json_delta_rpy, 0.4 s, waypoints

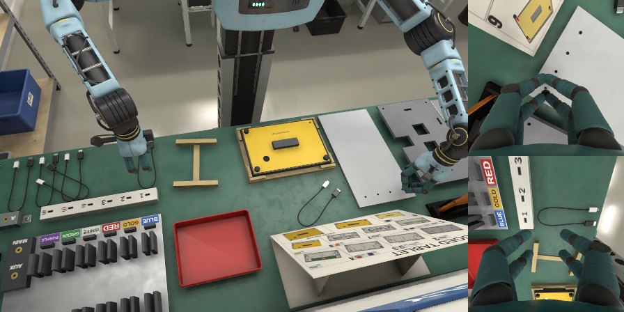R 363 -418 941, -1 0 -100, -100 1 1, 42, tips 19 -30 131, 19 29 131, -19 29 131, -19 -29 131. L 563 359 866, 11 -18 -98, -87 -50 -1, 0, tips 19 3 130, 19 -6 131, -19 -8 131, -19 7 131. Base. Camera 797 -282 1631, -49 15 -86, 22 98 5

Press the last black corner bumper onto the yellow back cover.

{"right": {"position": {"x": 0.6, "y": 0.2, "z": -0.3}, "rotation": {"roll": -0.1, "pitch": 0.0, "yaw": 0.0}, "thumb": {"thumb_x": 0.0, "thumb_y": 0.4, "thumb_z": -0.6}, "index": {"index_x": 0.0, "index_y": 0.4, "index_z": 0.1}, "middle": {"middle_x": 0.0, "middle_y": 0.3, "middle_z": 0.0}, "ring": {"ring_x": 0.0, "ring_y": -0.3, "ring_z": 0.0}}, "left": {"position": {"x": 0.0, "y": -0.6, "z": 3.6}, "rotation": {"roll": -0.2, "pitch": 0.1, "yaw": 0.0}, "thumb": {"thumb_x": 0.0, "thumb_y": -29.0, "thumb_z": -21.3}, "index": {"index_x": 0.0, "index_y": 41.9, "index_z": -38.0}, "middle": {"middle_x": 0.0, "middle_y": 42.9, "middle_z": -37.1}, "ring": {"ring_x": 0.0, "ring_y": -42.9, "ring_z": -38.0}}}
